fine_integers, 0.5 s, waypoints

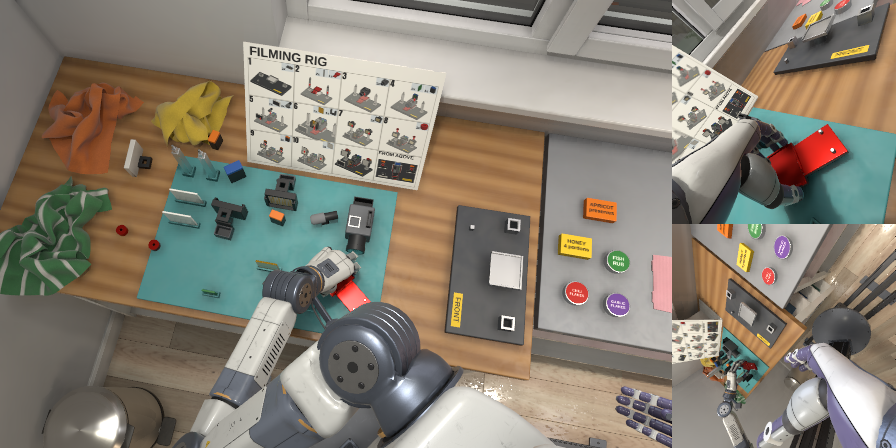R 365 -129 278, -47 88 4, 19 15 -97, 96, tips 15 -12 123, 21 106 124, 4 106 125, -13 107 122, -28 104 102. L 169 387 50, 0 0 -100, -100 1 0, 61, tips 15 -12 126, 23 -88 126, 3 -89 128, -12 -50 119, -21 -43 104. Base. Camera 15 219 1139, 21 23 -95, 74 -68 0
36519,-12916,27758,-14326,-5465,1996,9600,1496,-1196,12309,2111,10566,12423,396,10620,12530,-1254,10671,12162,-2812,10439,10221,16870,38726,4964,-22116,22278,7,6140,1469,-1228,12615,2253,-8821,12572,253,-8915,12769,-1173,-4993,11851,-2146,-4340,10384,0,0,0

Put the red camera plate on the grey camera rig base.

36482,-12974,27777,-14324,-5468,1993,9600,1493,-1192,12310,2113,10562,12425,394,10616,12531,-1256,10666,12164,-2813,10435,10223,19935,36199,9427,-19026,24931,-99,4660,1449,-2874,12494,2254,-8010,12583,234,-8358,12749,-1170,-4986,11852,-2108,-4399,10441,-3,-7,-1
